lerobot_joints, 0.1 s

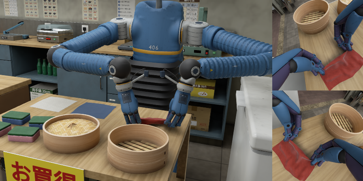R joints 83 20 -80 88 80 -79 48, 717 97 776, -53 4 -84, 78 40 -48, 0, tips 15 36 143, 23 49 142, 6 49 142, -10 44 138. L joints 84 56 -83 111 77 -73 77, 672 221 776, -38 -37 -85, -86 -20 47, 0, tips 15 -35 144, 23 -49 142, 6 -50 142, -11 -45 137. Torso joints 255. Camera 1719 409 1229, -91 -29 -30, -31 95 3
{"right_j1.pos": 83.3, "right_j2.pos": 19.8, "right_j3.pos": -80.0, "right_j4.pos": 87.6, "right_j5.pos": 80.5, "right_j6.pos": -78.9, "right_j7.pos": 47.7, "right_grip.pos": 0, "right_thumb_x.pos": 14.8, "right_thumb_y.pos": 36.2, "right_thumb_z.pos": 143.3, "right_index_x.pos": 23.0, "right_index_y.pos": 49.1, "right_index_z.pos": 142.0, "right_middle_x.pos": 6.3, "right_middle_y.pos": 49.2, "right_middle_z.pos": 142.1, "right_ring_x.pos": -10.3, "right_ring_y.pos": 44.1, "right_ring_z.pos": 137.6, "left_j1.pos": 84.2, "left_j2.pos": 56.2, "left_j3.pos": -83.4, "left_j4.pos": 110.9, "left_j5.pos": 77.2, "left_j6.pos": -73.4, "left_j7.pos": 77.1, "left_grip.pos": 0, "left_thumb_x.pos": 14.7, "left_thumb_y.pos": -35.5, "left_thumb_z.pos": 143.6, "left_index_x.pos": 23.1, "left_index_y.pos": -49.0, "left_index_z.pos": 142.1, "left_middle_x.pos": 6.4, "left_middle_y.pos": -49.6, "left_middle_z.pos": 142.0, "left_ring_x.pos": -10.9, "left_ring_y.pos": -45.0, "left_ring_z.pos": 137.4, "t1.pos": 255.4}

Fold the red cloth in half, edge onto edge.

{"right_j1.pos": 83.3, "right_j2.pos": 19.8, "right_j3.pos": -80.0, "right_j4.pos": 87.6, "right_j5.pos": 80.5, "right_j6.pos": -78.9, "right_j7.pos": 47.7, "right_grip.pos": 2, "right_thumb_x.pos": 14.8, "right_thumb_y.pos": 32.2, "right_thumb_z.pos": 143.4, "right_index_x.pos": 22.8, "right_index_y.pos": 50.7, "right_index_z.pos": 142.1, "right_middle_x.pos": 6.3, "right_middle_y.pos": 50.6, "right_middle_z.pos": 141.9, "right_ring_x.pos": -10.3, "right_ring_y.pos": 51.9, "right_ring_z.pos": 137.6, "left_j1.pos": 84.2, "left_j2.pos": 56.1, "left_j3.pos": -83.4, "left_j4.pos": 110.9, "left_j5.pos": 77.1, "left_j6.pos": -73.4, "left_j7.pos": 77.1, "left_grip.pos": 3, "left_thumb_x.pos": 14.7, "left_thumb_y.pos": -31.6, "left_thumb_z.pos": 143.6, "left_index_x.pos": 22.8, "left_index_y.pos": -50.5, "left_index_z.pos": 142.1, "left_middle_x.pos": 6.4, "left_middle_y.pos": -51.1, "left_middle_z.pos": 142.2, "left_ring_x.pos": -10.9, "left_ring_y.pos": -52.2, "left_ring_z.pos": 137.5, "t1.pos": 255.4}
